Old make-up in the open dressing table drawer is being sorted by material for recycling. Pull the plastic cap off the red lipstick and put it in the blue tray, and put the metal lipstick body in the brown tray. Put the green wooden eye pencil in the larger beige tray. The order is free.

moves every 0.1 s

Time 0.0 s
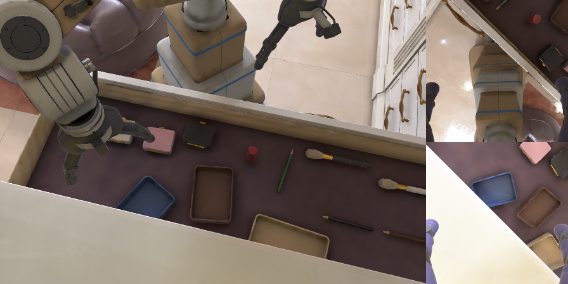C566 R456645307500600500585500553126t500426646i500574647e482563353 L538645366500600500416500447126t500575646i500426647e568563410

R500498502 L500499502
hold
R498500503501500501500
R495502504502499503500
R492503505504498506500
R489504506506498508500
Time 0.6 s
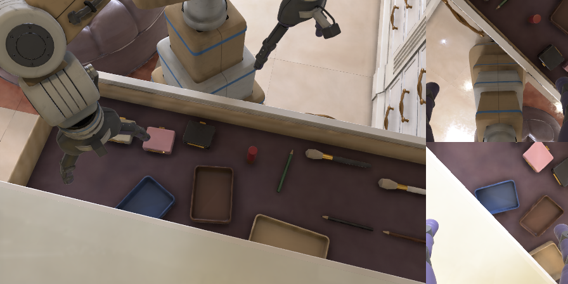C566 R454646308494600504583502555126t500426646i500574647e483564352 L537645366500600500416500446126t500575646i500426647e568563410

R485506508508497510500
R481507509509497512500
R478506510511496515500
R475504511512495518500
R472503511514495520500
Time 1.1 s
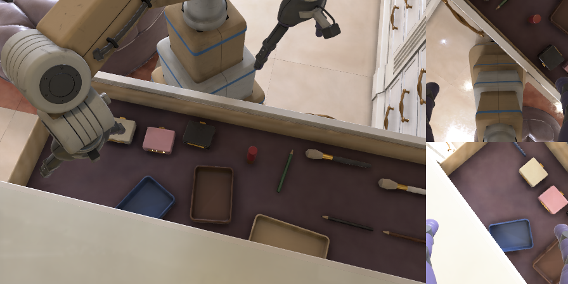C566 R441650313467592522577513562126t500426646i500574647e484572349 L537645366500600500416500447126t500575646i500426647e568563410

R470501511515494522500e500530488
R468497509516493525500e501534489
R468493508517492528500e500536491
R469489505518492530500e498536490
R471485501519490533500
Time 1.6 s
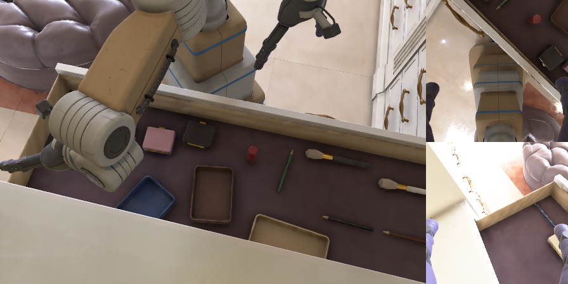C566 R423646316426555538558525577126t500426646i500574647e485590344 L537645366500600500416500447126t500575646i500426647e568563410

R475481496519489535500
R482478491519487537500e493543495
R492478485519485539500e491545498
R501479480519482542500e489550502
R509483478514481543500e488551505
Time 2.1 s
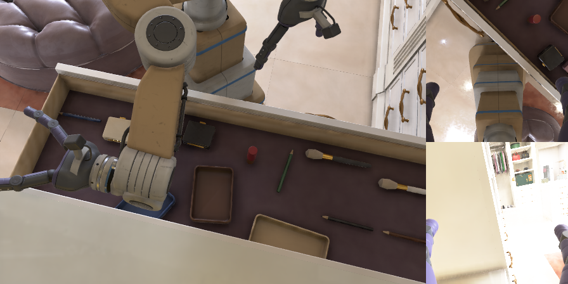C566 R418634307404481520516523596126t500426646i500574647e482613343 L537645366500600500416500447126t500575646i500426647e568563410

R508488482503482539500e487549509
R499488490490484530500e488542511
R489485495480485519500e491532511
R487481493475482513500e492527511
R492479488475478510500e493524512
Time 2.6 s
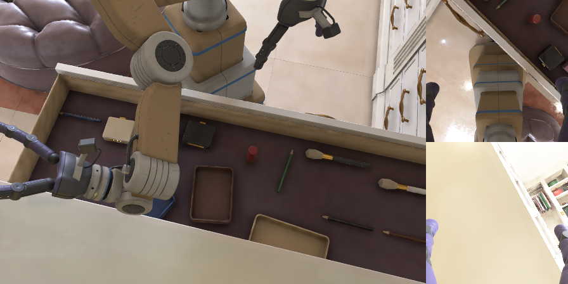C566 R415626299417444507475548584126t500426646i500574647e476633349 L537645367500600500416500447126t500575646i500426647e568563410

R501476482476473509500e493524514
R511474477478469508500e493524516
R524474473482465507500
R538474470485460507500
R555475469488457507500
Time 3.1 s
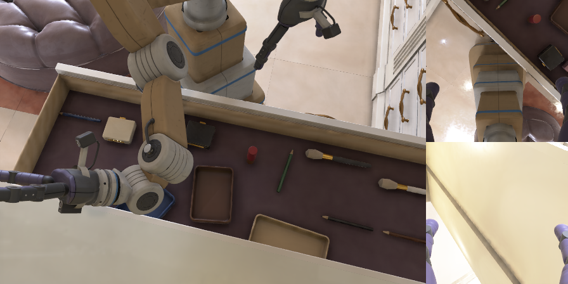C566 R428613284429432480430564532126t500426646i500574647e473646358 L537645366500600500416500446126t500575646i500426647e568563410

R575477470494456509500
R605474473500455517500
R637471487502461530500e488517515
R650472511498475543500e487510504
R623481526491494549500e477506490
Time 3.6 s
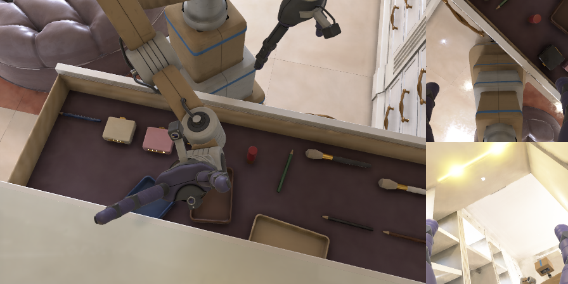C566 R493599279490412453404522480126t500425646i500574647e468655366 L538645367500600500416500446126t500575646i500426647e568563410

R564497516487512550500e457507478
R509509495486525549500e437507473
R480512483486531548500e426502474
R473513482484531547500e424495478
R474514486481530547500e427487482
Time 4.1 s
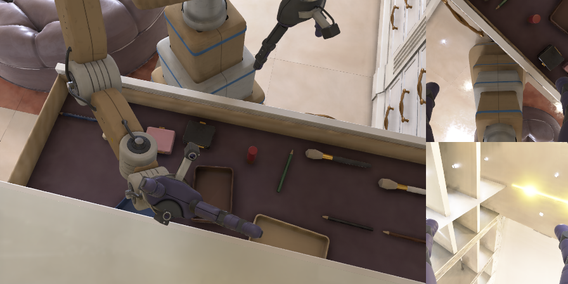C566 R496606275548419466424442530126t500425646i500574647e438657356 L537645366500600500416500446126t500575646i500426647e568563410

R478517489478528548500e429480485
R487520494476523548500e436472486
R521526506478510546500e458467480
R564525522488492535500
R589520536497481526500
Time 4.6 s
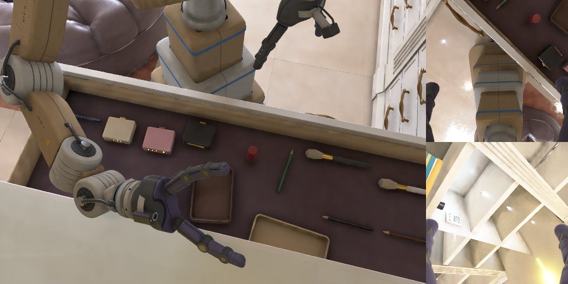C566 R510621279590461479483426565126t500425646i500574647e414644346 L537645366500600500416500446126t500575646i500426647e569563410

R590515545501477520500
R579515549501478520500e534472471
R567516549498480522500e532467473
R552518545495482524500e531465477
R542521542494484525500e532463479
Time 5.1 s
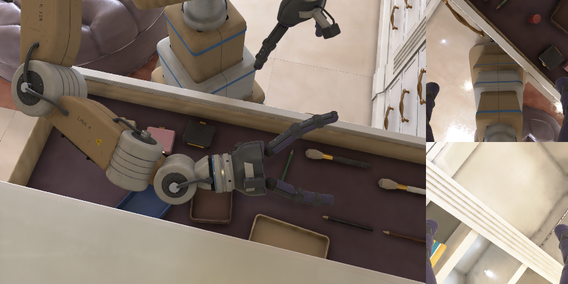C566 R546633303599499514490423563126t500425646i500574647e431631333 L537645366500600500416500447126t500575646i500426647e568563410

R530523534492487526500e529461482
R520524525490489526500e527459486
R508524515488492526500e525460488
R499521506487494524500e522461492
R492518498487496523500e520463495
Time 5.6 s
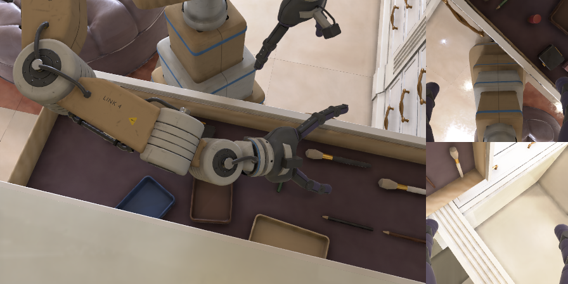C566 R552647312588541524509435576126t500425646i500574647e442612327 L537645366500600500416500446126t500575646i500426647e568563410

R486515490486499523500e517463497
R481512484486500522500e516464499
R479506480487501520500e516467501
R476502477487503519500e513468502
R475498476487503517500e511471503
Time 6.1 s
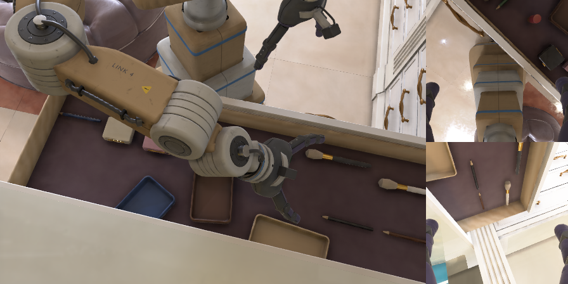C566 R540654300564576507531466589126t500425646i500574647e448594326 L537645366500600501416500446126t500575646i500426647e568563410

R475494475488504515500e510474504
R475492476489505514500e510477505
R476491479490504512500e509480505
R478489480491504510500
R481489483493504508500
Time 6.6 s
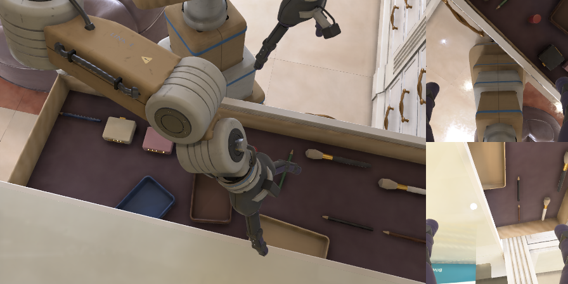C566 R527650286546588487543490590126t500425646i500574647e450582328 L537645366500600500416500447126t500575646i500426647e568563410

R483489487494504507500
R487491491495503506500
R491493494496502504500
R495496497498501503500
R498497500
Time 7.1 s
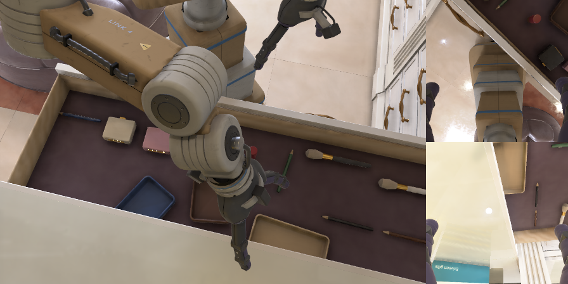C566 R521647281539590480546500589126t500425646i500574647e451578329 L537645366500600500416500446126t500575646i500426647e568563410

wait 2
R500498502
R500498503t500503500i500497500 Lt500497500i500504500
R499498513500497500500t500507502i500490503 L501496497498492508500t500495500i500505500e515500504
R497499525500493500500t500502500i500498500e485495499 L502492492496483517500t500492500i500508500e536505508
R497499532499491500500t500504499i500497499 L504490490496478522500t500491501i500505501e548514509
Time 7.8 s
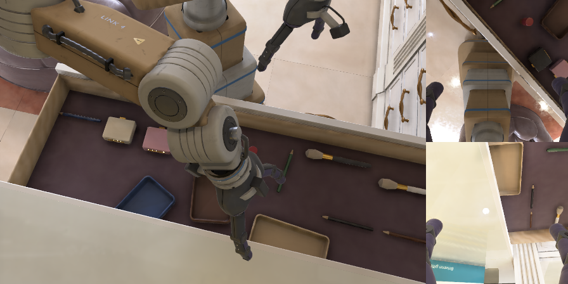C566 R521647284539590481544500590122t500430647i500569648e447576329 L537644365492600498420493440123t500571646i500431647e576563412

R497499533500491500500t500506499i500496499 L503490489497477524500t500489503i500518504e548521510
R497499532501492500500t500509500i500494500 L502491488498478525500t500496500i500507500
R496499531501492500500t500511502i500483503 L502492488499479525500t500494499i500508499
R496499531500491500500t500504500i500494500 L502491488501479525500t500496498i500504497
R496499533500490500500t500504500i500499500 L502491488503480526500t500493499i500507499
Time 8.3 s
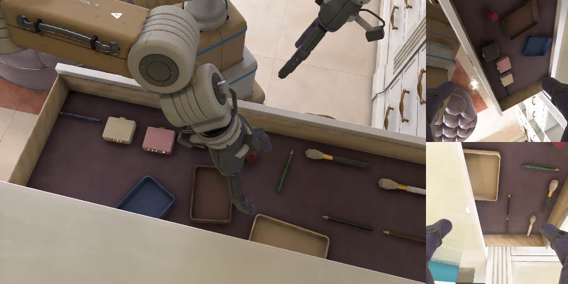C566 R519647302542590487528501596098t500441647i500556649e438575329 L537639357451585482466462414096t500558647i500445647e599577419

R497498533501491500500t500508501i500486500 L501492489505482527500t500493499i500510499
R496499532501491500500t500502499i500497498 L501492489506483528500t500492500i500511500
R497499531501491500500t500507499i500493498 L501492488507484528500t500492500i500512500
R497499532500491500500t500507498i500493498 L501492488508486529500t500493500i500511500
R496499532500491500500t500508499i500490499 L501492488509488529500t500493500i500505500
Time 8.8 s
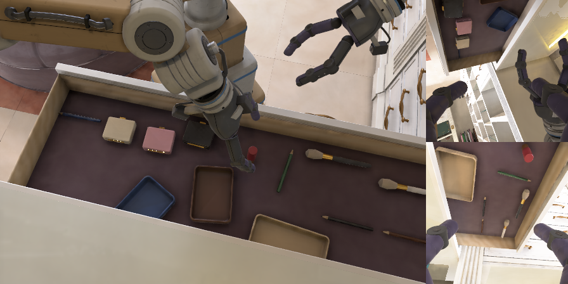C566 R517647319544590494511501599082t500450646i500548647e433575329 L537634349422555470514469406069t500546646i500460647e609597425

R496499532501491500500t500507500 L501492487510489529500t500493500i500505500
R496499532501491501500t500507500i500495500e499496501 L500493487511490530500t500493500
R497499531500491501500t500507500i500495500 L499493488511491530500i500510499
R498499521500494500500t500507500i500495500 L500495493508494520500t500498500i500501500
Ri500495500 Lt500492499i500511498
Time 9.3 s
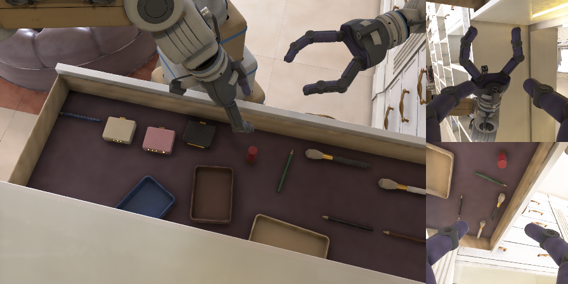C566 R515647334544590500497501600061t500461646i500538646e431574329 L538631342409519463538499407053t500538646i500468646e608615427

Rt500504500i500493500 L499498501500500502500t500498500i500497500
Rt500513498i500480497
Rt500503500i500495500
R500498502t500498501i500505501
Rt500494501
